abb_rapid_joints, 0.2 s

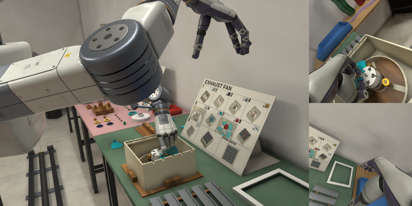R joints 100 29 -65 86 -114 99 -129, 622 -123 1260, 0 0 -100, 100 0 0, 96, tips 15 -12 123, 21 106 124, 4 106 125, -13 107 122, -28 104 102. L joints 51 43 -62 93 95 -65 -58, 505 120 879, 1 -6 -100, 7 100 -6, 10, tips 18 -28 106, 18 -63 107, 7 -44 66, -10 -42 58, -22 -41 52. Torso joints 730. Base. Camera 353 -762 1346, 14 95 -29, 98 -17 -8
T_ROB_R: MoveAbsJ [100.0,28.6,-65.0,86.4,-114.4,98.9,-129.4], vmax, fine, tool0;
T_ROB_R: g_MoveTo 96.0;
T_ROB_R: Set_thumb [15.0,-12.0,123.1];
T_ROB_R: Set_index [21.1,105.6,124.2];
T_ROB_R: Set_middle [4.0,106.2,125.3];
T_ROB_R: Set_ring [-12.5,106.7,121.6];
T_ROB_R: Set_little [-28.1,104.4,102.2];
T_ROB_L: MoveAbsJ [51.2,42.6,-62.4,93.0,95.4,-65.3,-58.0], vmax, fine, tool0;
T_ROB_L: g_MoveTo 10.5;
T_ROB_L: Set_thumb [17.6,-27.9,106.4];
T_ROB_L: Set_index [17.8,-62.7,107.4];
T_ROB_L: Set_middle [6.6,-44.0,66.1];
T_ROB_L: Set_ring [-10.2,-41.7,58.0];
T_ROB_L: Set_little [-22.1,-41.2,52.2];
Set_torso [730.1];
Set_base [0.0,0.0,0.0];

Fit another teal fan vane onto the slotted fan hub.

T_ROB_R: Set_thumb [14.9,-11.9,123.1];
T_ROB_L: g_MoveTo 9.1;
T_ROB_L: Set_thumb [17.6,-30.7,106.3];
T_ROB_L: Set_index [17.7,-64.4,107.3];
T_ROB_L: Set_middle [6.6,-44.0,72.1];
T_ROB_L: Set_ring [-10.2,-40.7,64.0];
T_ROB_L: Set_little [-21.1,-39.2,58.2];
Set_base [0.0,0.1,0.0];
